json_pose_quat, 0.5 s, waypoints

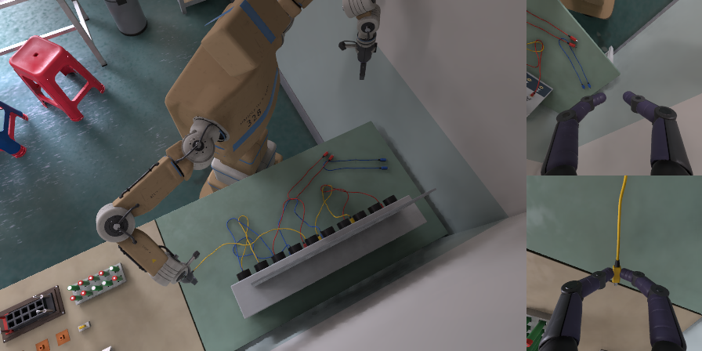R 80 -610 870, 0 0 -100, 96 -29 0, 6, tips 0 -8 144, 0 15 145. L 364 299 1172, 20 6 -98, -26 97 0, 24, tips 0 21 146, 0 -20 146. Base. Camera 358 -555 2144, -14 31 -94, 90 43 1
{"right": {"position": [0.080, -0.610, 0.870], "rotation": [0.001, 0.802, 0.598, -0.002], "gripper": 0.006, "thumb": [0.000, -0.008, 0.144], "index": [0.000, 0.015, 0.145]}, "left": {"position": [0.364, 0.299, 1.172], "rotation": [0.105, -0.130, 0.986, 0.014], "gripper": 0.024, "thumb": [0.000, 0.021, 0.146], "index": [0.000, -0.020, 0.146]}, "base": [0.000, 0.000, 0.000]}

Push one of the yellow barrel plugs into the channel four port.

{"right": {"position": [0.080, -0.610, 0.895], "rotation": [0.000, 0.805, 0.593, -0.001], "gripper": 0.000, "thumb": [0.000, 0.009, 0.135], "index": [0.000, -0.007, 0.132]}, "left": {"thumb": [0.000, 0.020, 0.146], "index": [0.000, -0.019, 0.146]}}
